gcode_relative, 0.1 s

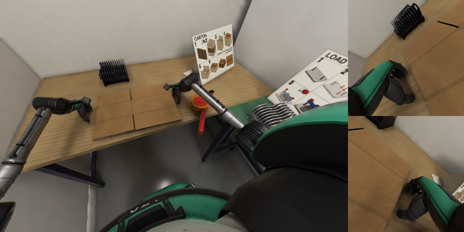R 588 -269 816, 0 0 -100, 99 -10 0, 59, tips 15 10 124, 21 84 125, 4 84 125, -13 85 122, -27 87 109. L 637 225 818, 0 0 -100, -99 10 0, 60, tips 15 -9 124, 21 -84 126, 4 -84 125, -12 -85 122, -28 -86 109. Base. Camera 108 -31 1332, 55 -26 -79, -39 -92 3

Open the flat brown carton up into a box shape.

T1 G91 G1 X0.5 Y4.8 Z-0.4
T2 G91 G1 X-0.1 Y-5.3 Z0.0 A0.0 B0.0 C0.0 S60.4
